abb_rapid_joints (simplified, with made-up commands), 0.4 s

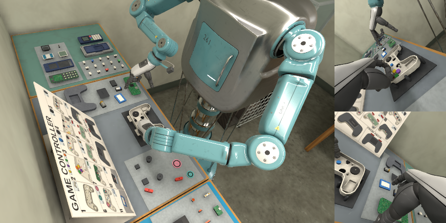R joints 41 42 -83 134 5 -102 100, 329 -161 68, 0 1 -100, 95 -31 0, 72, tips 15 -12 123, 15 105 124, 6 44 74. L joints 47 33 -68 85 89 -52 -59, 418 68 24, 0 -12 -99, 1 99 -12, 0, tips 33 -78 94, 29 -110 121, 6 -40 64. Torso joints 408. Base. Camera 687 462 756, -44 -49 -76, -84 52 15
T_ROB_R: MoveAbsJ [40.9,42.2,-83.4,133.5,5.3,-102.1,100.1], v10, fine, tool0;
T_ROB_R: g_MoveTo 72.0;
T_ROB_R: Set_thumb [15.2,-12.3,123.0];
T_ROB_R: Set_index [15.1,105.5,123.7];
T_ROB_R: Set_middle [6.1,43.9,74.5];
T_ROB_L: MoveAbsJ [46.6,32.5,-67.7,84.6,89.4,-52.0,-58.7], v10, fine, tool0;
T_ROB_L: g_MoveTo 0.0;
T_ROB_L: Set_thumb [33.1,-77.8,94.5];
T_ROB_L: Set_index [28.5,-109.8,120.8];
T_ROB_L: Set_middle [5.5,-39.9,64.3];
Set_torso [408.1];
Set_base [0.0,0.0,0.0];

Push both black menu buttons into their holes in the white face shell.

T_ROB_R: Set_thumb [15.0,-11.9,123.1];
T_ROB_R: Set_index [15.0,105.7,124.2];
T_ROB_R: Set_middle [6.1,43.9,74.4];
T_ROB_L: MoveAbsJ [46.4,32.7,-67.8,85.0,89.1,-51.7,-58.5], v10, fine, tool0;
T_ROB_L: Set_thumb [33.4,-78.6,94.2];
T_ROB_L: Set_index [28.9,-110.0,121.3];
T_ROB_L: Set_middle [5.5,-40.1,64.3];
Set_base [-0.2,0.2,0.0];
